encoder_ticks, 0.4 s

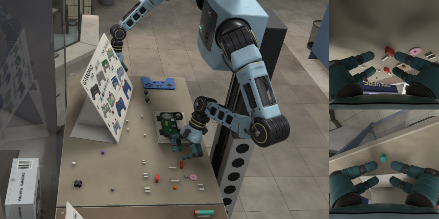R joints 60 64 -106 81 99 -38 -151, 424 -363 16, 8 23 -97, -94 33 0, 22, tips 19 -19 109, 19 19 109, -19 19 109, -19 -19 109. L joints -30 48 -50 131 -22 -81 16, 184 219 36, 33 24 -91, -59 81 0, 34, tips 19 25 110, 19 -25 110, -19 -25 110, -19 25 110. Torso joints 892. Base. Camera 520 1326 1069, -18 -79 -58, -98 13 12
2734,2774,847,2966,3171,1615,325,22,19,-19,109,19,19,109,-19,19,109,-19,-19,109,1706,2599,1475,3535,1796,1123,2225,34,19,25,110,19,-25,110,-19,-25,110,-19,25,110,892,0,0,2048

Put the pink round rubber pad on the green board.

2735,2775,846,2966,3170,1616,326,22,19,-19,109,19,20,109,-19,19,109,-19,-19,110,1651,2874,1508,3558,1861,1358,2216,35,19,26,110,19,-25,110,-19,-25,110,-19,26,110,892,0,0,2048
